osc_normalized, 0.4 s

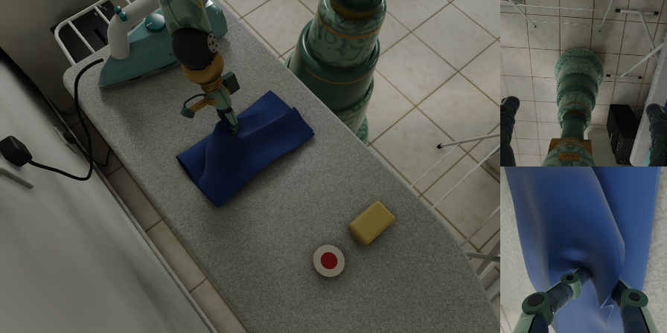R 133 -480 918, 49 0 -87, -87 1 -49, 0, tips 0 -1 97, 0 7 100. L 357 -25 1234, 0 0 -100, 0 -100 0, 83, tips 0 50 96, 0 -49 97. Camera 383 -651 1533, -27 23 -94, 63 77 1

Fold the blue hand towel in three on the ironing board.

[0.000, 0.000, 0.000, 0.000, 0.000, 0.000, 1.00, 0.000, 0.000, 0.000, 0.000, 0.000, 0.000, 0.000, 0.000, 0.000, 0.000, 0.000, 0.000, -1.00, 0.000, 0.000, 0.000, 0.000, 0.000, 0.000]
